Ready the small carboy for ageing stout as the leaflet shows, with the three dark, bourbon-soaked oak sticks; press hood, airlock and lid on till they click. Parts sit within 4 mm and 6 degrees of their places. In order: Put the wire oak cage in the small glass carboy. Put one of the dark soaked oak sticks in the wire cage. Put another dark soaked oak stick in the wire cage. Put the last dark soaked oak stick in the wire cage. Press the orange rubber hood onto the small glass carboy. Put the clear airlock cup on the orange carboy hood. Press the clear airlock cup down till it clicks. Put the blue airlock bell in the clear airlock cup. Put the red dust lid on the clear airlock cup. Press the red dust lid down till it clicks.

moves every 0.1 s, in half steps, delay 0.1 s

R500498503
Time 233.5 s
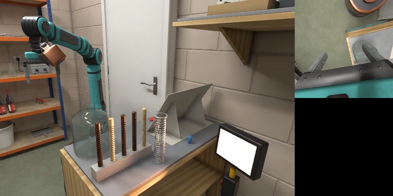C517 R383544454500600500576500565110

E492510
E473534
E447568
E422599
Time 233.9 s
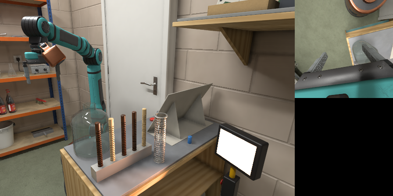C517 R383544454500600500576500565110

E407618
E405620
E418604
E443572
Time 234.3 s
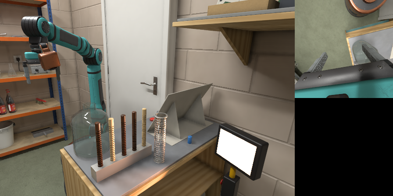C517 R383544454500600500576500565110

hold
hold
hold
hold
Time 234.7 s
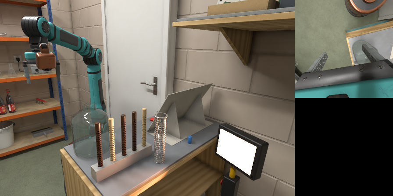C517 R383544454500600500576500565110

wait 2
R505498504
R527500497498500499500
R555502489497502497495
R588508481494502495500
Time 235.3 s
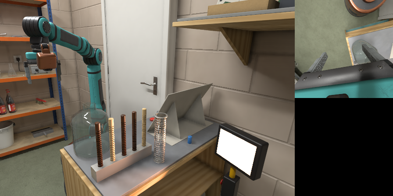C517 R387545453500600500576500565106

R610512479491504495497
R623514476491502495500
R627514476492504494497
R628516471492502494500
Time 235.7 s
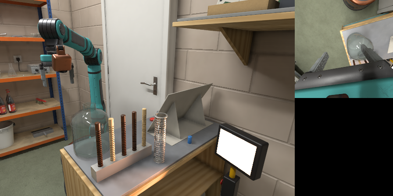C517 R407547449503600495577501564100

R631516471491504492497
R629514471491504492500
R629510474492504491497
R628510474492502491500
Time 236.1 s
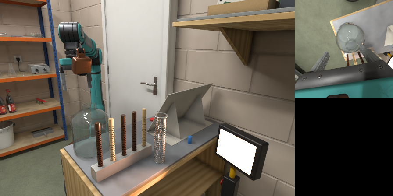C517 R430550443506599490579501562094

R631510476491502493497
R630512477491502493500
R628514478492504494497
R627514477493504492500
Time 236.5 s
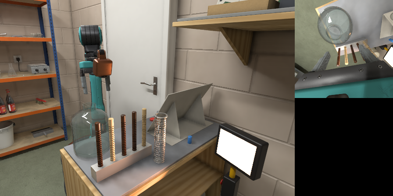C517 R450552439509599486579501561088

R628514474492504491497
R628512473490504493500
R627510470490502493497
R628508470490502493500
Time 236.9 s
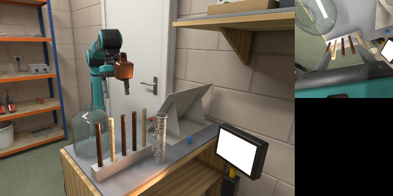C517 R472555434513597481581501559082

R629512472493502493497
R630512473491504491500
R632516474491504491497
R628518471490504493500
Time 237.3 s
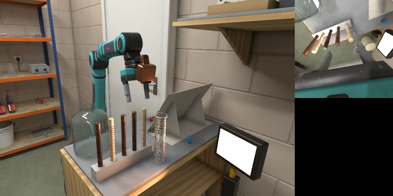C517 R498558428516596476582500557076

R618524470492502494500
R589532476493502495500
R558534486
R527522496
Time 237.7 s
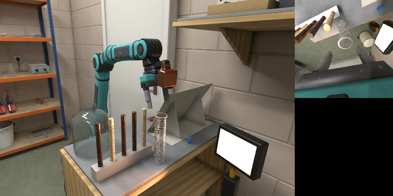C517 R515563424518594472583501556076

R510510499499500497500
hold
R499498502
hold
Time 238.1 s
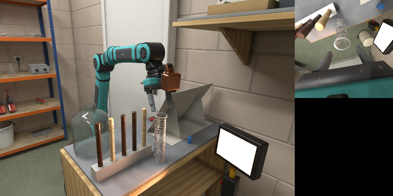C517 R516565424519594472583500556076

hold
hold
R499496502
R498494503
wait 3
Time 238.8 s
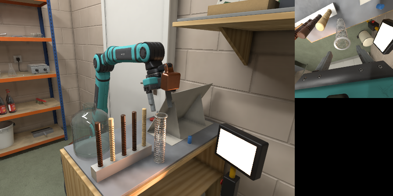C517 R516564424519594472583500556076

hold
R499514502
R497528501
R497538501
R497536501
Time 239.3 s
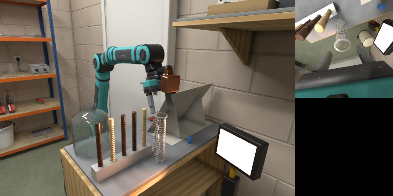C517 R516567423519594472583500556076

R499522502
R499510502
hold
hold
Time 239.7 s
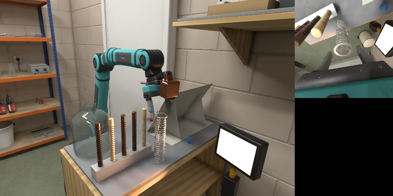C517 R516572423519594472583500556076

R498496503500500500470
hold
hold
hold
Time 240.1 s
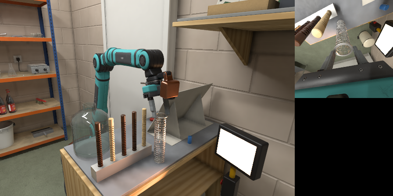C517 R516572423519594472583500556056

R499490502
R499476502
R499462502
R499452502
R501452503
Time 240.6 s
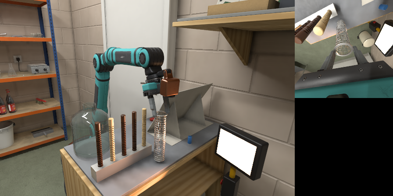C517 R516569423519594472583500556056

R499458504
R499472504
hold
R499494502
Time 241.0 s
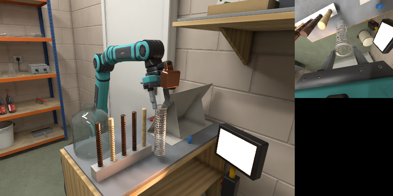C517 R516562424519594472583500556056

hold
R499496502
hold
R499482502
R501456503500504500500
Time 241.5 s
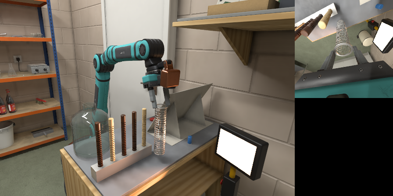C517 R516561424519594472583500556056

R501420503500506500500
R499390504500508500500
R498372503500510500500
R498364503500510500500
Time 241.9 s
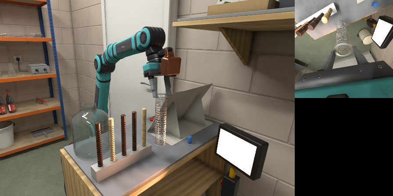C517 R516544424518594471585500552056

R498364503500510500500
R498364503500510500500
R483368506500512500500
R460378510500512500500
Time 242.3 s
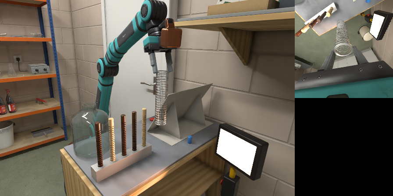C517 R515524424516594470588500547056

R428400517500514500500
R397430522500514500500
R377458530500512500500
R367476533499512502500
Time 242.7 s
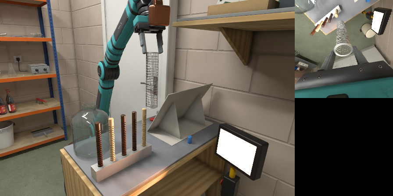C517 R500507427514594469592499539056

R366490534499510502500
R365496534499510502500
R365498533500510500500
R365496537500512500500
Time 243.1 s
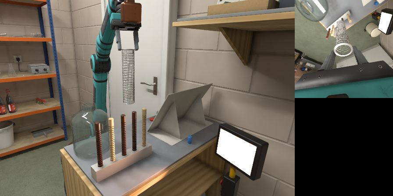C517 R476506432512594468594500534056

R368496536500512500500
R370496536499510502500
R372500533499510502500
R373504533499510502500
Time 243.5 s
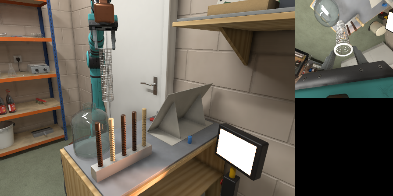C517 R453506438510594467596500527056

R390512529500510500500
R415520523500510500500
R449520516
hold
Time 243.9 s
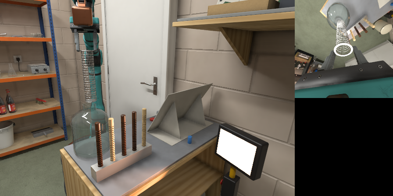C517 R437509441508594467597499522056

R492502506
hold
hold
R499510504
R499526506
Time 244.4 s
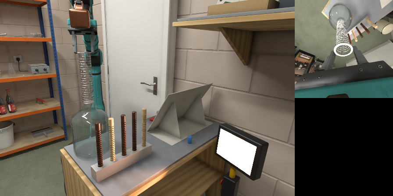C517 R436511442508594467598500522056

R501548506
R501564506
R501586506
R501602506
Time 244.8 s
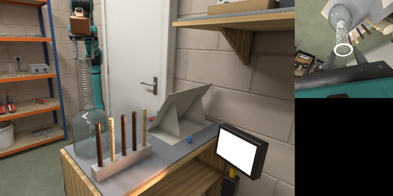C517 R435518442508594467598500522056

R501612506
R501612506
R501612506
R501612506
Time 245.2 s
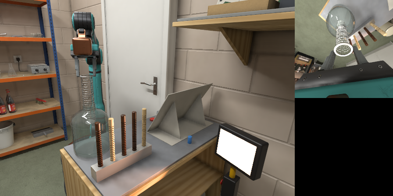C517 R436540443508594467598500522056

R501610504
R500602502
R500580502
R498556502
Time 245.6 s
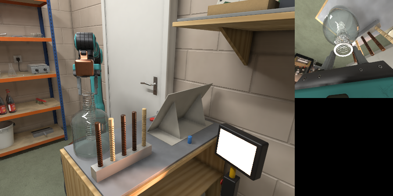C517 R436560443508594467598500522056

R500528502
R499510504
hold
R499496504
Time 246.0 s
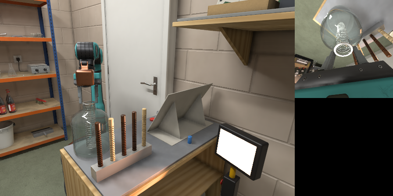C517 R436566442508594467598500522056

hold
R499496504500500500517
hold
hold
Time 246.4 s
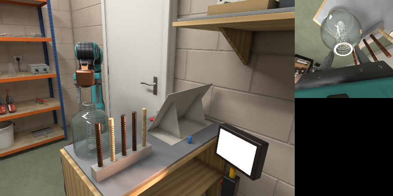C517 R436566442508594467598500522073

hold
hold
hold
hold
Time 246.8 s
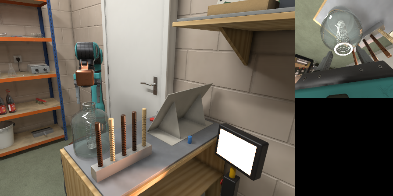C517 R436565442508594467598500522073

hold
hold
hold
hold
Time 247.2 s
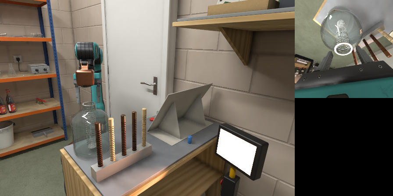C517 R436565442508594467598500522073

hold
hold
hold
R500472502
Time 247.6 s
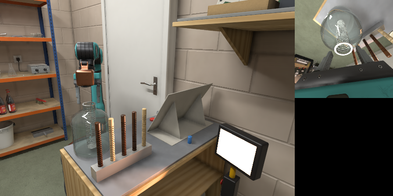C517 R436565442508594467598500522073

R505452497500500500493
R533458479
R565484455500500500484
R593502439
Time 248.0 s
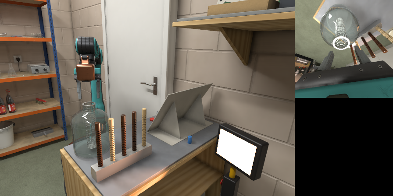C517 R439560440508594467598500522057

R607506433500500500492
R611502434
R611500434498498500492
R609500434
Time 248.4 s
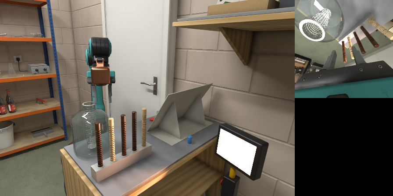C517 R457561428507594467598500522041

R605500435498498500496
R586500446
R564500461
R537498482
